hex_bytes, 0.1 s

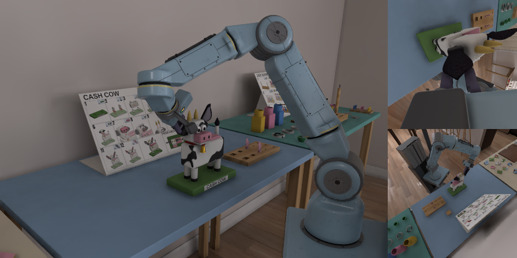R -39 252 912, 28 72 63, 52 -67 53, 18. Base. Camera 461, 0 27 96, 100 -2 0

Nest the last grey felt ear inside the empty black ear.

8008008008008008008B8800800800
